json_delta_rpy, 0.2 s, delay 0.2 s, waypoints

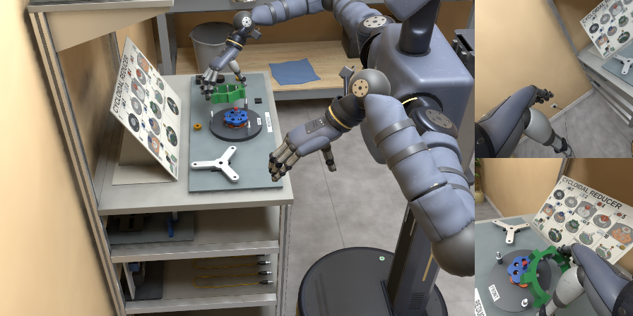R 498 -343 114, -11 29 -95, 87 49 5, 96, tips 15 -19 119, 21 111 122, 4 109 124, -13 119 114, -28 103 103. L 340 301 335, 0 0 -100, -100 0 0, 96, tips 15 12 123, 21 -106 124, 4 -106 125, -13 -107 122, -28 -104 102. Base. Camera 481 1111 1053, -1 -76 -65, -100 3 -2

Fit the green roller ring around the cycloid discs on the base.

{"right": {"position": {"x": -7.0, "y": 17.4, "z": 11.7}, "rotation": {"roll": -10.7, "pitch": -5.0, "yaw": 11.1}, "thumb": {"thumb_x": -0.4, "thumb_y": 19.8, "thumb_z": 4.8}, "index": {"index_x": -1.0, "index_y": -15.8, "index_z": 4.8}, "middle": {"middle_x": 0.3, "middle_y": -7.7, "middle_z": 1.5}, "ring": {"ring_x": 0.1, "ring_y": -1.9, "ring_z": 0.8}, "little": {"little_x": 0.1, "little_y": 0.2, "little_z": -0.1}}, "left": {"position": {"x": -0.2, "y": 0.1, "z": -0.1}}, "base": {"forward": 0.2, "left": 0.0, "turn_left": 0.0}}
